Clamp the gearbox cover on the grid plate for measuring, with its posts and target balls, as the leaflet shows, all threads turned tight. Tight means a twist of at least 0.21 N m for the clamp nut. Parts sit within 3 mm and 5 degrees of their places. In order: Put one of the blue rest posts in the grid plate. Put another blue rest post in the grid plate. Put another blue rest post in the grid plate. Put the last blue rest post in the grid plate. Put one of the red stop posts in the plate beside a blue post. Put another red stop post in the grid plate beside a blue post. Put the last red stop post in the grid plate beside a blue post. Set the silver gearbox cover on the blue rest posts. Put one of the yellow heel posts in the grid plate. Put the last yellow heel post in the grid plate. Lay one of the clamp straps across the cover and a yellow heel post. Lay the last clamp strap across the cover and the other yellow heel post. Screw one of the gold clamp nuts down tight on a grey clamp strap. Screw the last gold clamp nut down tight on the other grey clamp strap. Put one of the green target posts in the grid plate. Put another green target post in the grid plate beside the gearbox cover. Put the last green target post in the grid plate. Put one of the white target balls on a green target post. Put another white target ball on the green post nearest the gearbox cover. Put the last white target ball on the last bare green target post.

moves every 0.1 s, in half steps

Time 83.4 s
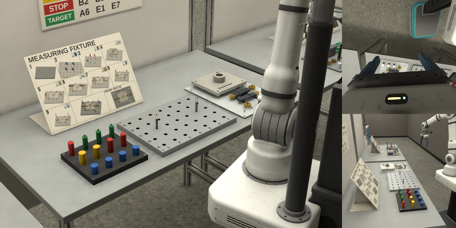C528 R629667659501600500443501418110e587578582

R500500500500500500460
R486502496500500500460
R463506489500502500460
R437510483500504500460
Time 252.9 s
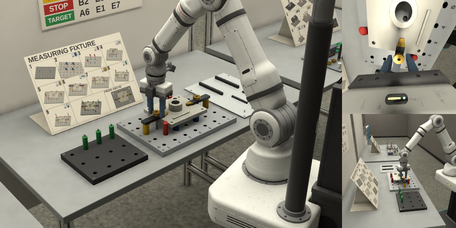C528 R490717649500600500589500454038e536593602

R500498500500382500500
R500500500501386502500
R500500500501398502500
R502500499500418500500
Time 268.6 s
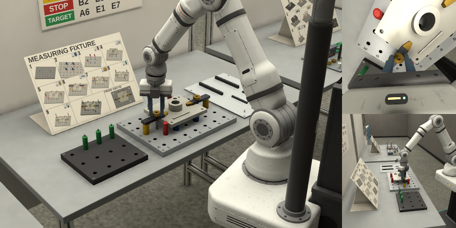C528 R490717649500600500598500480029e536593602

R500498500499618498500
R502498499499618498500
R502498499499618498500
R502498499499618498500
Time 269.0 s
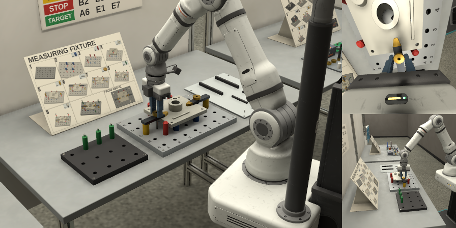C528 R490717649500600500551500414029e537593602

R502498499499620498500
R502498499499620498500
R502498499499618498500
R502498499499618498500
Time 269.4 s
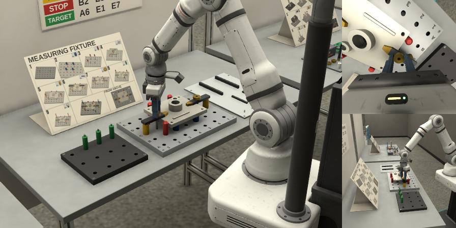C528 R490717649500600500480500402029e536593602

R502498499499618498500
R502498499500618500500
R502498499500620500500
R502498499499620498500
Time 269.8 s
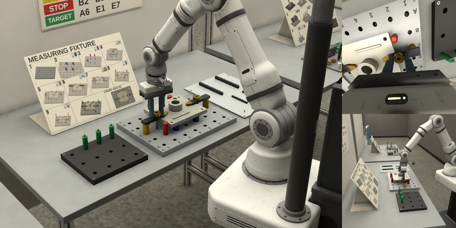C528 R490717649500600500414500449029e537593602

R502498499499618498500
R502498499499618498500
R502498499499618498500
R502498499499618498500
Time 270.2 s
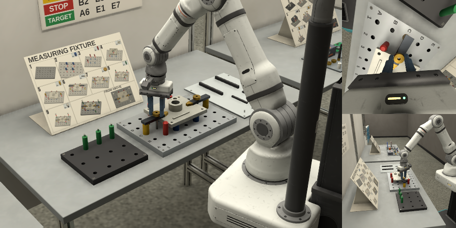C528 R490717649500600500408500539029e536593602

R500498500499618498500
R500498500501620497500
R500498500501620497500
R500498500500618500500
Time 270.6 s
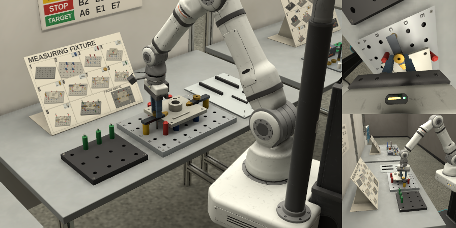C528 R490717649500600500468500595029e536593602

R500498500500618500500
R500498500500610500510
R500498500500570500509
R500498500500528500500
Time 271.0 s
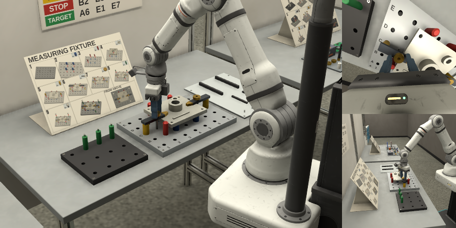C528 R490717649500600500529500596039e536593602

hold
hold
hold
R502500499500454500500
R502500499500408500500
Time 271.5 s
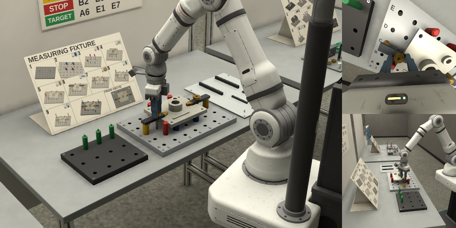C528 R490717649500600500519500598038e536593602

R500498500500384500500
R500498500501382502500
R500500500501380502500
R502500499500380500500
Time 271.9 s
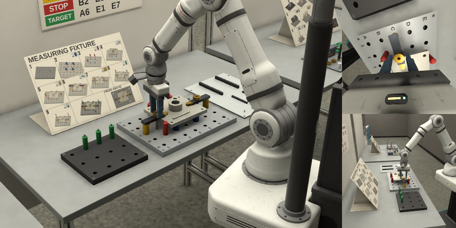C528 R490717649500600500441499580038e537593602

R500500500500382500500
R500500500498382501500
R500500500498382501500
R500500500500382500500
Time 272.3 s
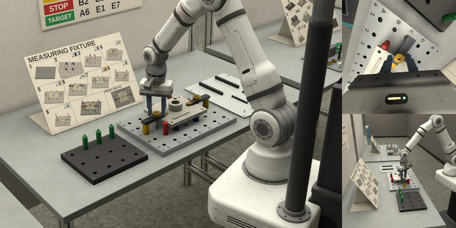C528 R490717649500600500400500510038e537593602

R500500500500382500500
R500498500500382500500
R500498500500382500500
R500500500501380502500
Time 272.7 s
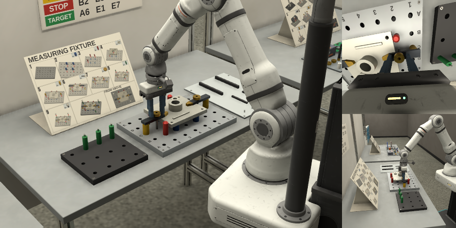C528 R490717649500600500419500441038e536593602

R500500500501380502500
R500500500500382500500
R502498499500382500500
R499500498500382500500
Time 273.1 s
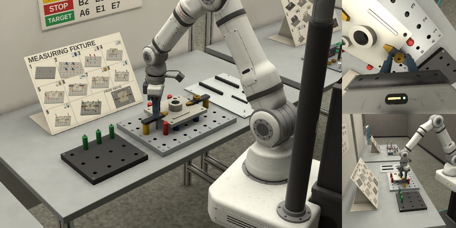C528 R490717649500600500490500401038e536593602

R500500500500382500500
R500500500500382500500
R500500500500382500500
R502498499500382500500
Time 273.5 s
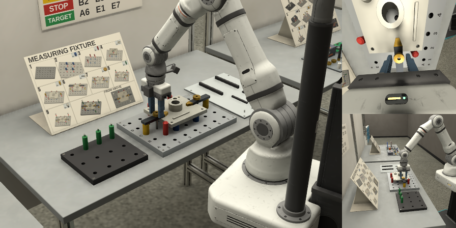C528 R490717649500600500574500433038e536593602

R500500500498380501500
R500500500498380501500
R500500500501382502500
R500498500501392502500
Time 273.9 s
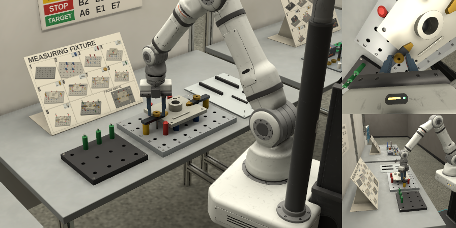C528 R490717649500600500599500511038e536593602

R500498500500430500500
R500500500500472500500
hold
R502500499500500500462
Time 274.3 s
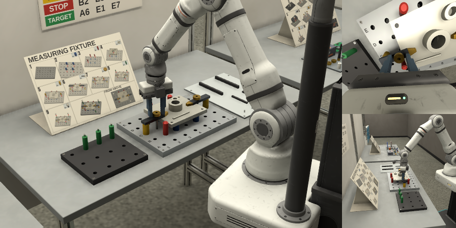C528 R490717649500600500591500541038e536593602

hold
hold
hold
hold
hold
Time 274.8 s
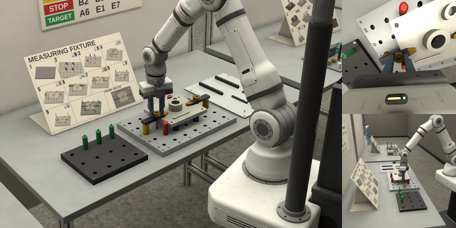C528 R490717649500600500591500541028e536593602

R500500500500546500500
R500500500500594500500
R501500502500618500500
R501498502500618500500
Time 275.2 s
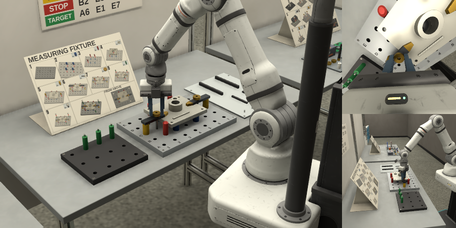C528 R490717649500600500600500490028e536593602

R501498502500618500500
R503498501499618498500
R503498501499618498500
R503498501501618497500
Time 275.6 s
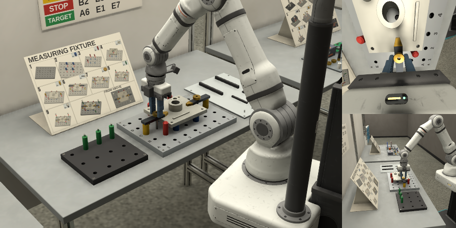C528 R490717649500600500568500427028e537593602

R503498501501618497500
R502498499499618498500
R502498499499620498500
R502498499499620498500
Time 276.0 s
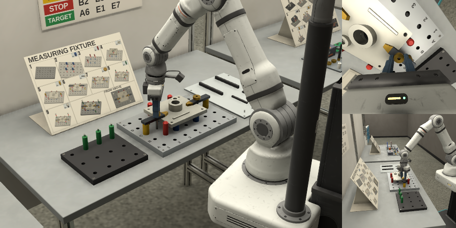C528 R490717649500600500481500402028e536593602

R502498499499618498500
R502498499500618500500
R502498499500618500500
R502498499500620500500
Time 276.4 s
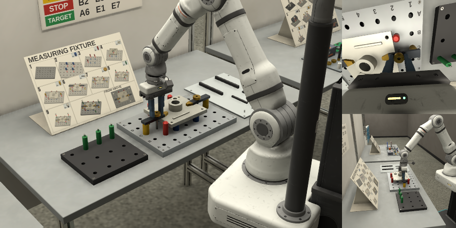C528 R490717649500600500414500449028e536593602

R502498499500620500500
R502498499500618500500
R502498499499618498500
R502498499499618498500
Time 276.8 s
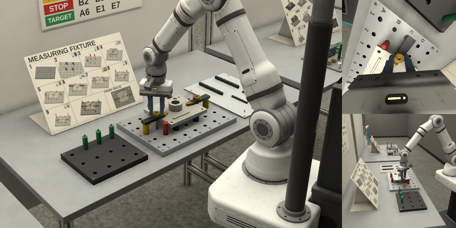C528 R490717649500600500404500529028e536593602

R500498500500620500500
R500498500500620500500
R500498500500620500500
R500498500499620498500
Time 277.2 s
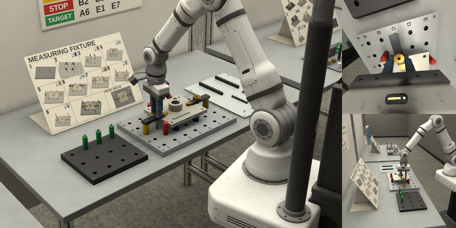C528 R490717649500600500457500590029e536593602

R500498500499622498500
R500498500499612498500
R500498500500572500500
R500500500500530500500
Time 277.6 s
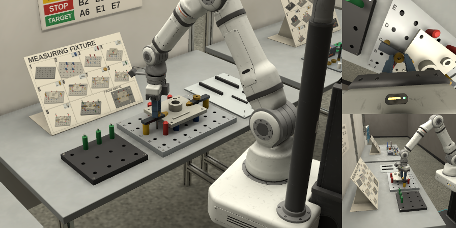C528 R490717649500600500526500597030e537593602

hold
hold
R500500500500502500513
hold
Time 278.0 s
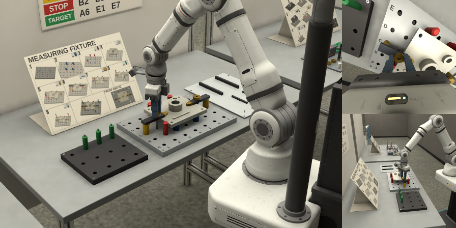C528 R490717649500600500529500596030e536593602

hold
hold
hold
hold
R500488500
